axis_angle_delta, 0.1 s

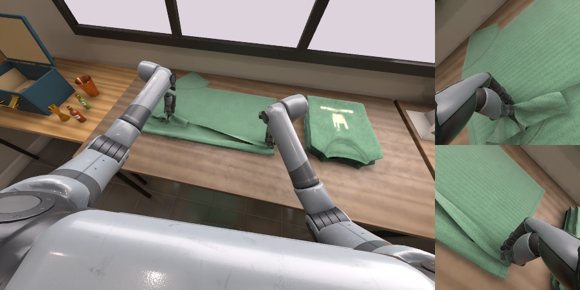R 529 -161 32, -42 3 -91, 91 -7 -42, 0, tips 16 37 125, 24 51 125, 6 52 125, -13 48 121. L 639 318 33, -42 3 -91, -90 7 42, 0, tips 16 -38 125, 24 -52 125, 6 -52 125, -13 -48 121. Base. Head 8 58. Camera 118 10 614, 53 7 -85, 14 -99 0

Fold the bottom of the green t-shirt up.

right position: 0.0 0.0 0.0; thumb: 0.4 2.4 -0.9; index: -0.1 -1.4 -0.6; middle: 0.0 -0.7 -0.3; ring: 0.1 0.0 0.0
left position: 0.1 0.0 0.0; thumb: 0.3 -2.4 -1.0; index: -0.1 1.5 -0.6; middle: 0.0 0.7 -0.4; ring: 0.0 0.0 0.0
head: -0.2 0.0
